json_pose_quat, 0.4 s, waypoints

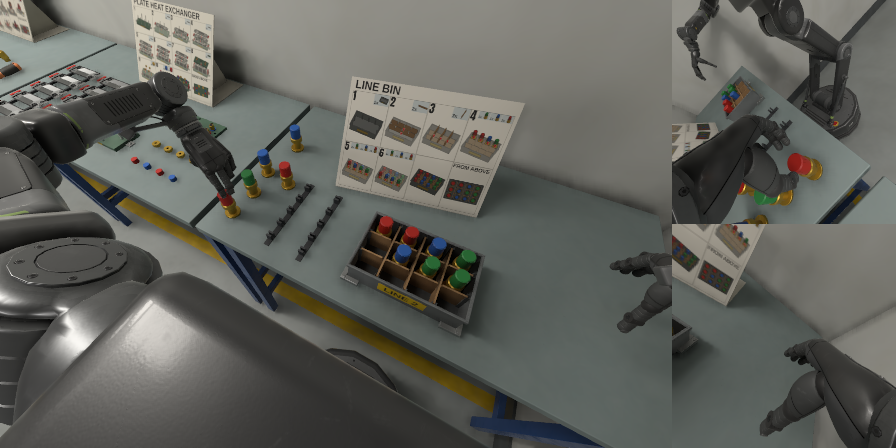R 424 -330 1026, 0 0 -100, 100 1 0, 96, tips 15 -12 123, 21 106 124, 4 106 125, -13 107 122, -28 104 102. L 320 513 966, 0 -1 -100, 26 97 -1, 41, tips 15 -19 124, 23 -75 125, 6 -75 125, -10 -40 66, -22 -39 59. Base. Head 28 56. Camera 53 35 1475, 49 26 -83, 47 -88 0
{"right": {"position": [0.424, -0.330, 1.026], "rotation": [0.001, -0.704, -0.710, 0.000], "gripper": 0.096, "thumb": [0.015, -0.012, 0.123], "index": [0.021, 0.106, 0.124], "middle": [0.004, 0.106, 0.125], "ring": [-0.013, 0.107, 0.122], "little": [-0.028, 0.104, 0.102]}, "left": {"position": [0.320, 0.513, 0.966], "rotation": [0.000, 0.132, 0.991, -0.004], "gripper": 0.041, "thumb": [0.015, -0.019, 0.124], "index": [0.023, -0.075, 0.125], "middle": [0.006, -0.075, 0.125], "ring": [-0.010, -0.040, 0.066], "little": [-0.022, -0.039, 0.059]}, "base": [0.000, 0.000, 0.000], "head": [0.488, 0.976]}

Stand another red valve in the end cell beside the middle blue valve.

{"left": {"position": [0.322, 0.511, 0.924], "rotation": [0.000, 0.131, 0.991, -0.001], "little": [-0.022, -0.039, 0.060]}}
